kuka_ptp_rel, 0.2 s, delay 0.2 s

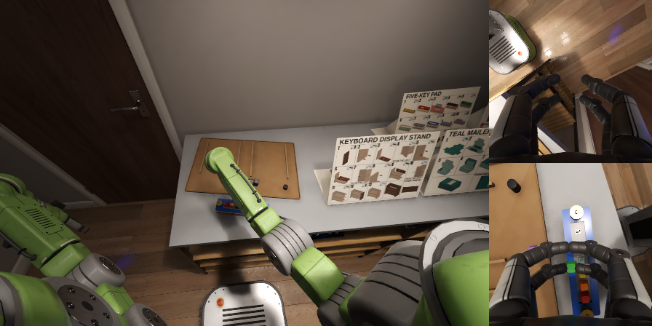R joints -31 -3 64 38 96 155 -23, 452 -58 74, -10 -38 -92, -96 29 -1, 0, tips 18 -8 130, 18 4 130, -18 14 130, -18 -13 131. L joints 50 -9 73 48 119 148 -53, 362 535 139, 0 0 -100, 54 84 0, 31, tips 18 23 147, 18 -23 147, -18 -24 146, -18 23 146. Torso joints 725. Base. Head -6 52. Camera 106 -5 764, 61 -6 -79, -10 -100 0

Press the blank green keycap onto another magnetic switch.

R: PTP_REL {A1 -0.20, A2 -0.52, A3 1.16, A4 -1.18, A5 1.28, A6 -1.35, A7 1.57}
L: PTP_REL {A1 0.10, A2 -0.19, A3 0.17, A4 0.08, A5 0.00, A6 0.05, A7 -0.13}
L: GRIP(30.9)
